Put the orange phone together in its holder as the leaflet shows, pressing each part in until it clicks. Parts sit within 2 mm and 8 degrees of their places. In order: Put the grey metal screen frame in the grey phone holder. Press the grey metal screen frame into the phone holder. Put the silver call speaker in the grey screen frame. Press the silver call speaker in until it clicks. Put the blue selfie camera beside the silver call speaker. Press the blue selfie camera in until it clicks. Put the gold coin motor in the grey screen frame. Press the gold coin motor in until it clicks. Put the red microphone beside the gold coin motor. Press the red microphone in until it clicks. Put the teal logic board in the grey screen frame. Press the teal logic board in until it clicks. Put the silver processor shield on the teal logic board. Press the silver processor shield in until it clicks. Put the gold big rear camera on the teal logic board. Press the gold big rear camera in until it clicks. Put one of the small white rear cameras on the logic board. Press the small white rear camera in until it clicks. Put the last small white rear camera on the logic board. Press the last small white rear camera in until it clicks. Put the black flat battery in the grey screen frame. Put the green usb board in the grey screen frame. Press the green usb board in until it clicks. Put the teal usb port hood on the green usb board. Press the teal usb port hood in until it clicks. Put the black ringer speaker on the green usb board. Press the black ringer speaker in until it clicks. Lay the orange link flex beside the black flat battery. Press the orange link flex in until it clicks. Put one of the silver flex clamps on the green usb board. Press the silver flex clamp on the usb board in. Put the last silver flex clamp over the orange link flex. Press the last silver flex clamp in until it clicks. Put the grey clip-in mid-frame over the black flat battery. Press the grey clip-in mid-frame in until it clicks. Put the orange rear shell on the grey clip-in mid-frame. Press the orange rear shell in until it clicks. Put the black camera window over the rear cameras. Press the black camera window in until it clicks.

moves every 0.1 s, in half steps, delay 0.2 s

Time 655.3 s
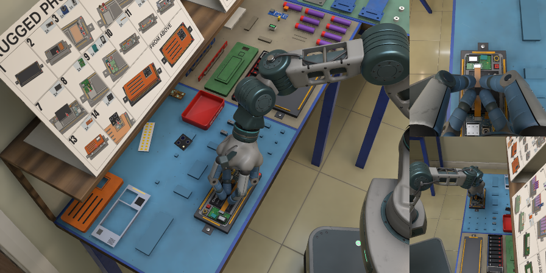C554 R497755389475587457469535588015t500483658i517500657m500517657r483500657e578677422

hold
Rt500506500i495500500m500495500r505500500
Rt500506500i495500500m500495500r505500500
Rt500506500i494500500m500495500r506500500
Ri494500499m500496499r507500499
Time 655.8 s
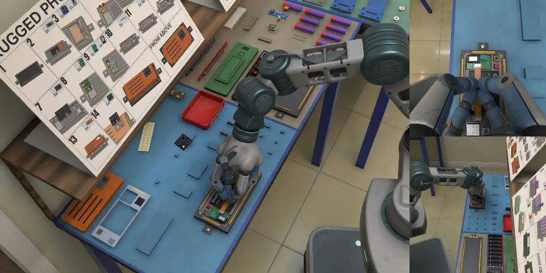C554 R497756389475587457469535588005t500488658i513500658m500513658r487500658e578677422

Rt500505497i496500497r505500497
Rt500508495i491500495m500491495r509500494
Rt500509494i489500493m500488493r512500493
Ri489500494
